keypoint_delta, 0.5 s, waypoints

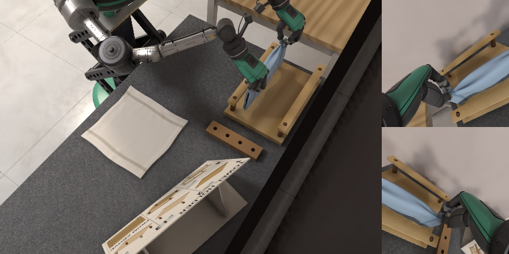R 199 901 692, 4 100 -3, 82 -5 -57, 0, tips 14 38 126, 26 49 125, 7 54 126, -10 43 56, -22 42 51. L 332 903 880, 4 100 -3, -82 4 57, 1, tips 16 -30 124, 23 -46 124, 6 -46 125, -10 -43 56, -22 -42 51. Base. Camera 1077, 0 86 51, 100 0 0

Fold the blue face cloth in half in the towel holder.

R495521504497500502497501502t502516494i497493497m499493496r500500500l501499500 L495521503501499499493500504t500491498i499504499m499504498r500500500l501501501 B500500500
